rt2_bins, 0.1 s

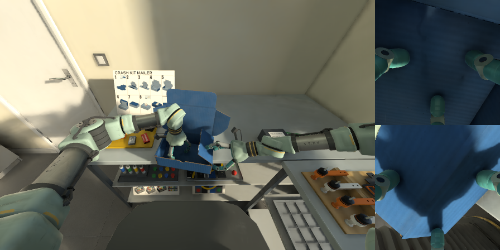R 449 -122 920, 20 85 -49, -3 -50 -87, 93, tips 0 -54 146, 46 28 147, -48 28 146. L 504 49 867, 0 -1 -100, 84 55 -1, 68, tips 0 42 147, 37 -20 146, -36 -20 147. Base. Head 0 42. Camera 105 -5 1412, 74 0 -67, 0 -100 0

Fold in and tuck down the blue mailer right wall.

0 129 129 126 123 127 127 158 128 129 128 127 127 128 129 128 128 128 128 128 128 128 128 107 128 128 128 128 128 128 128 128 128 128 128 128 128 128
